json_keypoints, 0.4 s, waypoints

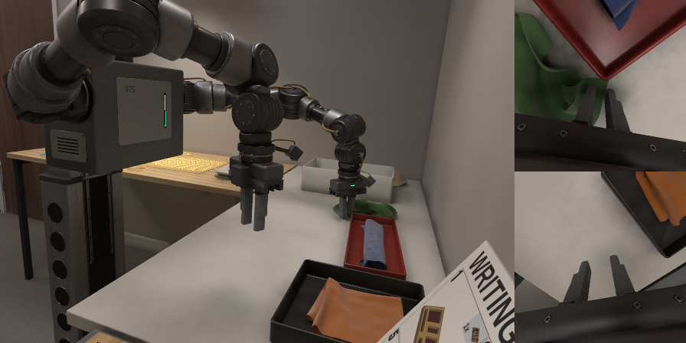R 533 -178 922, 0 0 -100, 87 -49 0, 30. L 651 345 793, 4 4 -100, -74 -67 -6, 16. Base. Camera 771 -760 1161, -36 91 -22, 92 38 5
{"right": {"points": [533.2, -178.6, 1042.4, 511.7, -166.3, 922.4, 555.2, -190.5, 922.4]}, "left": {"points": [645.6, 340.5, 912.9, 637.4, 333.3, 792.0, 664.0, 357.3, 794.1]}, "base": [0.0, 0.0, 0.000]}

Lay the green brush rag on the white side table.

{"right": {"points": [533.6, -178.3, 1042.4, 512.0, -166.0, 922.4, 555.5, -190.3, 922.4]}, "left": {"points": [645.5, 340.7, 911.4, 643.2, 338.6, 790.6, 664.6, 357.9, 793.3]}}
